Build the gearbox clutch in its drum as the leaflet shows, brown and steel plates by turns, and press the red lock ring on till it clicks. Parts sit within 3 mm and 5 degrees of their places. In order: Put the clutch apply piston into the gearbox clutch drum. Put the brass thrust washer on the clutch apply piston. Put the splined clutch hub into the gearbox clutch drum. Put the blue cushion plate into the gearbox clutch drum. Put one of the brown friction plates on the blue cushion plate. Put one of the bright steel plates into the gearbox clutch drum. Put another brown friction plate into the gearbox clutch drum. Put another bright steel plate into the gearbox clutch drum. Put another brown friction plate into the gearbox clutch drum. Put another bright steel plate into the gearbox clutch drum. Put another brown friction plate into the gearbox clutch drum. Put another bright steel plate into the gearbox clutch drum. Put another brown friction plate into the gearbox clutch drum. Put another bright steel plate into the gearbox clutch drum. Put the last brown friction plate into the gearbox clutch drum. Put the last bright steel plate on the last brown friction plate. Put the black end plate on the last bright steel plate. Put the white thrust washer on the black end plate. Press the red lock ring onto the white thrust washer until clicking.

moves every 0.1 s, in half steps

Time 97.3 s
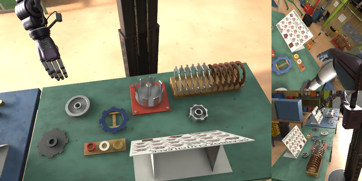C554 R424630370500600500546500411080t513490603i518589604m503589605r489590602l476588586e409553447

R502500501
hold
Ri501500500r500491501l500498501
Rm501500500r500464495l502480506
Ri502500500m502500500r502446473l505455497
Rr502456456l506448473
R504498501l504466460
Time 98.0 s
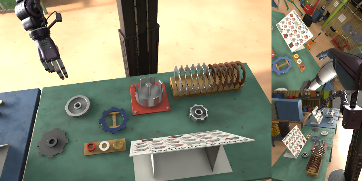C554 R423631370500600500546500411080t513490603i520589604m505589605r491537578l481543583e409553447

hold
Rl500500488
Rr500500498l501500498
R503504499r500500498l501500498
R503516499e499520497
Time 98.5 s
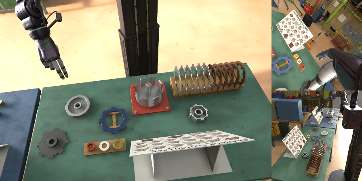C554 R424631370500600500546500411080t513489603i520589604m505589605r491533558l483532552e409553447

R504534501r500500498e498536499
R504548501l500500499e499550497
R502554501e497554497
R502550501r500501499e497552497
R502544501e498546499
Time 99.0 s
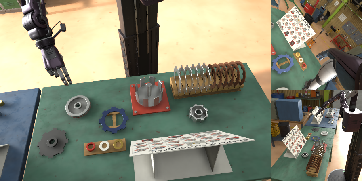C554 R424642370500600500546500411080t513489603i520589604m505589605r491533556l482532550e409563446

R504542501l500501500e500546500
R504544501e498550499
R504544499e498548499
R503538499e500544500
R502524501e501536503
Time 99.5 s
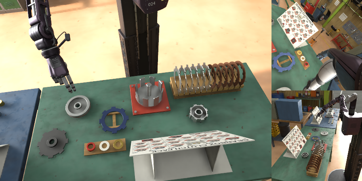C554 R424653370500600500546500411080t513489603i520589604m505589605r491534556l482533550e409574446

hold
R504500501
hold
hold
hold
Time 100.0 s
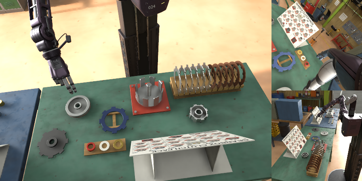C554 R424654370500600500546500411080t513489603i520589604m505589605r491534556l482533550e409576447

B501500499
B508498490
B521494474
B535490458
B541489451
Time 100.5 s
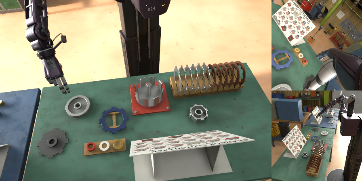C554 R416653369500600500539499408080t513489603i520589604m505589605r491534556l482533550e407576445

B537490455
B526493469
B510497487
hold
hold
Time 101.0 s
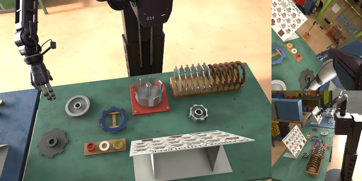C554 R406654365500600500530500405080t513489603i520589604m505589605r491534556l482533550e405576444

hold
hold
hold
hold
hold
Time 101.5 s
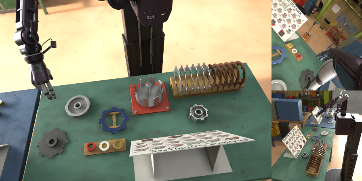C554 R406654365500600500530500405080t513489603i520589604m505589605r491534556l482533550e405576443

hold
R505500497
R513502487497500497500
R525506475492502493500
R539508460487504489500e495516477
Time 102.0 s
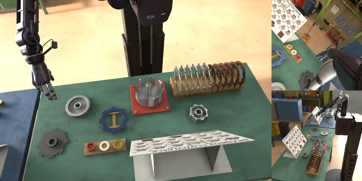C554 R408654363502600498530497405080t513489603i520589604m505589605r491534556l482533550e404577442

R553512448484506486500e496520467
R564514437479510482500e496526461
R572520429476516477500
R576524426475522475500
R579532430477528473500
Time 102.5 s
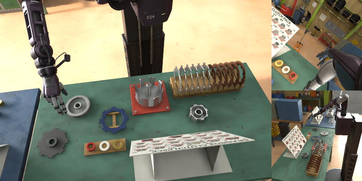C554 R424658347517596480518477404080t513489603i520589604m505589605r491534556l482533550e403584432

R574540436481532477500e491578453
R569548447485534482500e488596460
R556552464493530489500e489604471
R545550479500522500500e491600484
R536542493506512508500
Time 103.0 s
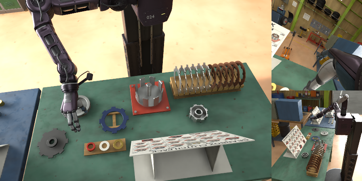C554 R439669335522592466491467406080t513489603i520589604m505589605r491534556l482533550e402605423

R521536505511504512500
R505532516514498513500e494588523
R492530529516494514500e494582536
R478530541520492515500e495578547
R465526554523488514500e498574554
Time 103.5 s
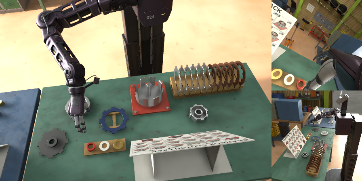C554 R439678340512597478495479402080t513489603i520589604m505589605r491534556l482533550e400627429

R455522565524484510500e498566567
R445516574523480508500e498552573
R439510581521478507500e499542578
R438502583516476508500e501532578
R440494583511476506500e503524577
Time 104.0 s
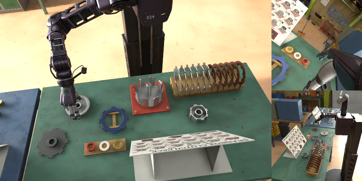C554 R425682359507600497512497401080t513489603i520589604m505589605r491534556l482533550e400640447

R441488581506476506500e506518576
R443484580504476506500e505508571
R449480576502476507500
R457480566500480506500
R464480555500482506500
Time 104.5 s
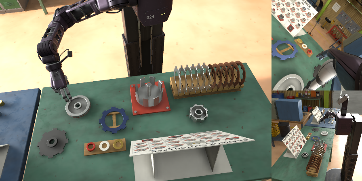C554 R411678378503600501530500405080t513489603i520589604m505589605r491534556l482533550e402643465

R473482544498486506500e504492537
R481484532499488504500
R489490521
hold
hold
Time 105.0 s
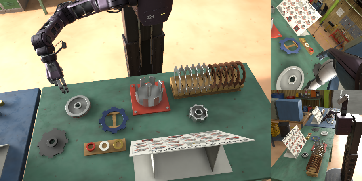C554 R406675386501600500538500408080t513489603i520589604m505589605r491534556l482533550e403642471

hold
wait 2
R504498499
R505498497
hold
hold
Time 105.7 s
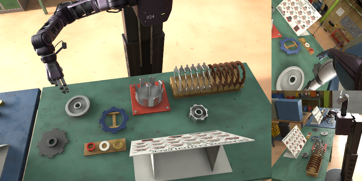C554 R406675386501600500538500407080t513489603i520589604m505589605r491534556l482533550e403641471

hold
R504516499t500508501i500490501m500492500
R502538501499500502500t500512501i500485501m500488500e513528500
R502568501t500512501i500487501m500488500e521546501
R503590499t500511500i500496500m500489500e523548499
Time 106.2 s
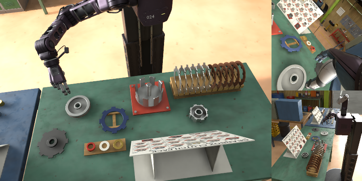C554 R406684386500600500538500407062t513501605i520575606m505577605r491534556l482533550e405646471

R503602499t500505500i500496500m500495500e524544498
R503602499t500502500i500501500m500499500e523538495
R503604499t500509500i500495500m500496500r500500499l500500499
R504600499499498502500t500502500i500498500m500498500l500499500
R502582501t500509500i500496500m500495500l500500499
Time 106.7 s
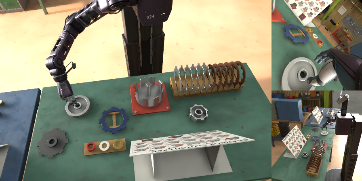C554 R406710386500600500539500408049t513509605i520571606m505571605r491534555l482533550e411656470

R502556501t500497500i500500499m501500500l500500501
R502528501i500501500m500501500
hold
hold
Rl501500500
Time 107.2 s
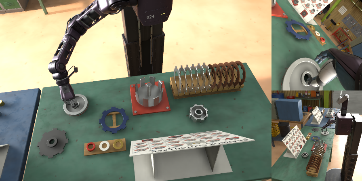C554 R406715386499600500539500408052t513507605i520572606m505572605r491534555l482533551e412659469

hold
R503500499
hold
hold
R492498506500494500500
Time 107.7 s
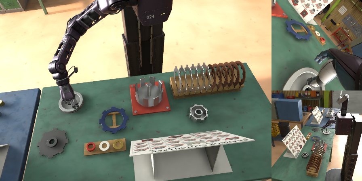C554 R406715386499600500539500408052t513507605i520572606m505572605r492534555l482533550e413659469

R480498514500486500500
R464498524500474500500
R454500531500466500500
R457498528500470500500
R470498519500478500500
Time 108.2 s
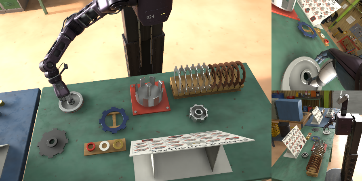C554 R397715392500600499558500418052t513507605i520572606m505572605r492534555l482533550e410656467

R486498510500488500500
R497498503
hold
R502500501502500501500
hold
R502506501
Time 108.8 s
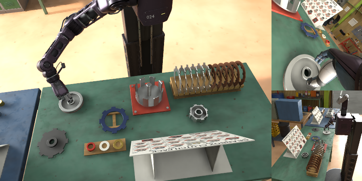C554 R395715393500600500561500421052t513507605i520572606m505572605r492534555l482533550e409655466

R503518499
R503532499
R503542499
R503540499
R503530499
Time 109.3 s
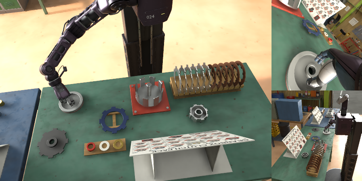C554 R395722393500600500561500421052t513507605i520572606m505572605r492534555l482533550e411659464

R504518501
R502508501
R502502501
hold
Rt500511500i500489500m500488500
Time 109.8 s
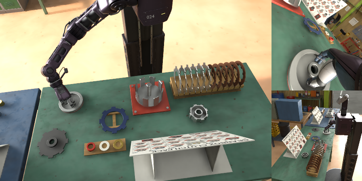C554 R395725393500600500561500421052t513507605i520572606m505572605r492534555l482533550e412660463

hold
Rt500511500i500489500m500488500
Rt500507500i500497500m500499500
Rt501512498i499493499m500494498l500500499
Rt502526492i498486496m500487495r500500497l500500498
Rt504536486i498480494m499481493
Rl501500498
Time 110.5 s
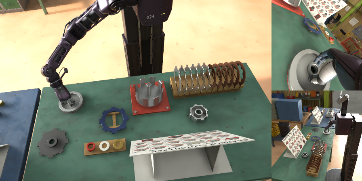C554 R395725393500600500561500421034t512515604i520563605m505562605r492534553l482533549e412660463

Rt504536486i498479494m499480493r500500498l501500498
Rm500481493r500500498
Rr500500498l500500498
hold
R504498499r500500498l500500498
R516478501499494502500
R535456501499486502500
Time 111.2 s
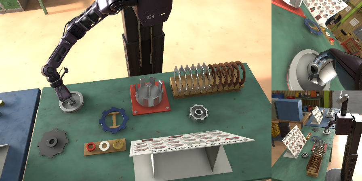C554 R397723393499600500563500422034t512515604i521562605m504562605r492534549l482533545e412659464

R563444502500474500500r500501498l500501498
R589448505500464500500
R606456506500458500500
R608462505500458500500
R608464505501456498500
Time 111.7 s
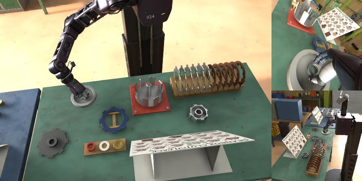C554 R419712394499600500584501445034t513515604i521562605m504562605r492534547l482534543e410656469

R606464504501456498500r500501499l500501499
R608462505501456498500e477474473
R608462505501456498500e469462460
R608462505501456498500e472466451
R608464505501456498500
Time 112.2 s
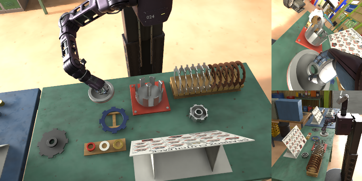C554 R444704396499600500598501480034t513515604i521562605m504562605r492535547l482535542e405650462

R608462505500456500500
R608462505500456500500
R609462503501456498500e494480405
R608462505501456498500e499472392
R607462507501456498500
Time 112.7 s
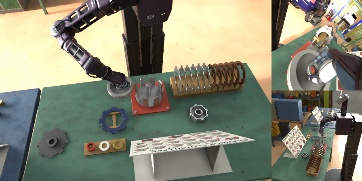C554 R470696398499600500599501517034t513515604i521562605m504562605r492535547l482535542e403646441

R606464506501458498500e537516398
R608466505499458497500e555534400
R608470505499456497500e567536400
R608474505500456500500e581532399
R602482505500458500500e585522404
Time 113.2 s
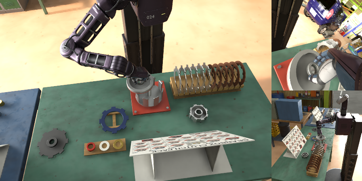C554 R496690399499600500586501551034t513515604i521562605m504562605r492535547l482535542e417653417

R577500503500468500500e564510429
R547516503501482498500e537502460
R518516502501492498500e511498485
R505506504
hold
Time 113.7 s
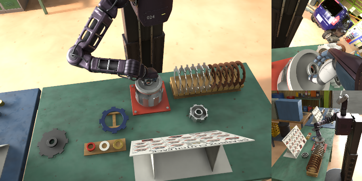C554 R504693399500600500579500562034t513515604i521562605m504562605r492535547l482535542e427654407

hold
hold
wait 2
R501496504
hold
hold
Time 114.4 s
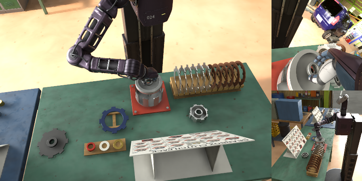C554 R504693400500600500579500561034t513515604i521562605m504562605r492535547l482535542e427654407

hold
R503498499
R503502497e497490495
R503508499e496488494
R502516501e495490496
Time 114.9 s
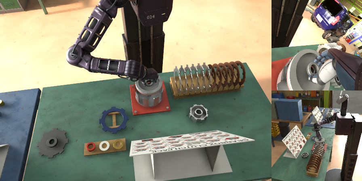C554 R504694399500600500579500561034t513515604i521562605m504562605r492535547l482535542e427653406

R502532501e494494498
R500548500e497498501
R499558502i497478494r499501500e501506504
R501560503498500499500
R501558503
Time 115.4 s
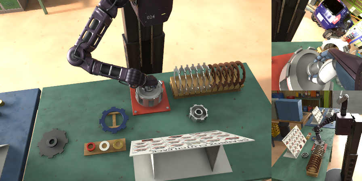C554 R504708399500600500579500561034t513515604i521562606m504562605r491536547l482535542e427655407

R499552502
R499538502
R502522501
hold
hold
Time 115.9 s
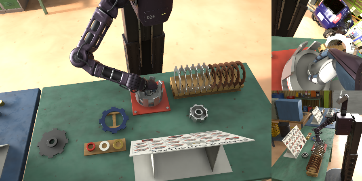C554 R504715399500600500579500561034t513515604i520562606m504562605r491536547l482535542e429658408

hold
R500500500t501520495i498489497m501490497
Rt499500500i500499500m500499500
Rt500498500i500502500m500502500
Rt500496500i500504500m499504500
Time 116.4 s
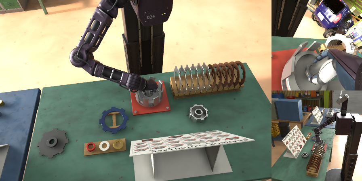C554 R504715399500600499579500561036t512514604i520563606m504563605r491536547l482535542e428658408

Rt501492500i500508500m500508500r500500501l500500501
Rt500494500i500506500m500505500r501497503l501498504
Rt500498500i500503500m501503500r500498505l500499503
R501488503t500495500i500505500m501506500r500499503l501498505
R501468503r500500502
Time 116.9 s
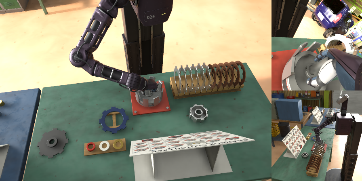C554 R504713399500600499579501561053t512506605i520572606m505572605r491534551l482533547e428658408

R502438501t500496500r500501503l501499503
R502408501t500499500
R498404493500506500500r500500503l500500501e481446475
R489420475500514500500l500500501e475444479
R477452456502524501500e472454495
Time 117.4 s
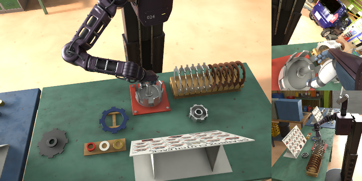C554 R502694396500600499583501556057t512504605i520574606m505574605r492534555l482532549e424648404

R467482440502534501500r500500501
R462500430500540500500
R461510428500542500500
R460512425500542500500
R461514428500540500500
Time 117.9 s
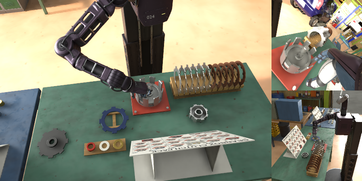C554 R493695378500600500597500526057t512504605i520574606m505574605r492534555l482532550e418642407

R461514428497540501500
R461514428497540501500
R460514425497542501500
R461514428500542500500
R461514428500542500500
